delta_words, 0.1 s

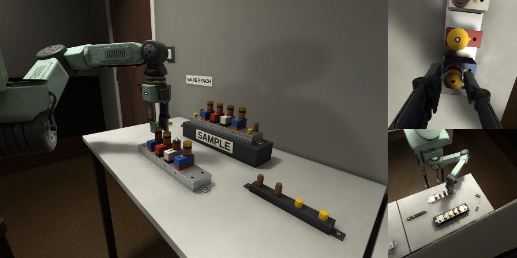R -123 209 652, 0 100 0, -69 0 -72, 33. Base. Camera 1175, 0 32 95, 100 -1 0

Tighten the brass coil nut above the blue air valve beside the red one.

R right 0 ccw 12 close 20 B500500500
